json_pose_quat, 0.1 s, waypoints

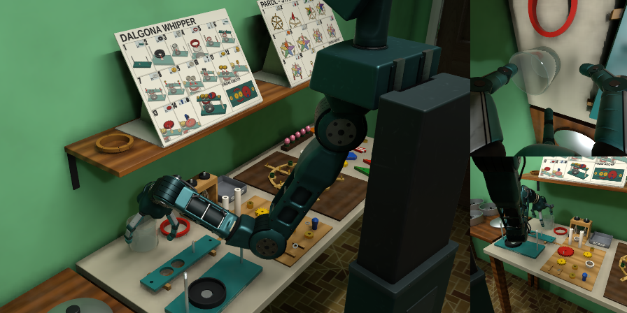R 514 244 886, 37 6 -93, -87 36 -33, 114, tips 0 -65 152, 56 33 153, -57 33 153. Base. Camera -524 797 1698, 68 -57 -45, -64 -77 0
{"arm": {"position": [0.514, 0.244, 0.886], "rotation": [0.172, -0.560, 0.806, -0.083], "gripper": 0.114, "thumb": [0.000, -0.065, 0.152], "index": [0.056, 0.033, 0.153], "middle": [-0.057, 0.033, 0.153]}, "base": [0.000, 0.000, 0.000]}

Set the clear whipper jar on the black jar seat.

{"arm": {"position": [0.554, 0.241, 0.877], "rotation": [0.168, -0.549, 0.815, -0.077], "index": [0.056, 0.032, 0.153], "middle": [-0.056, 0.033, 0.153]}}
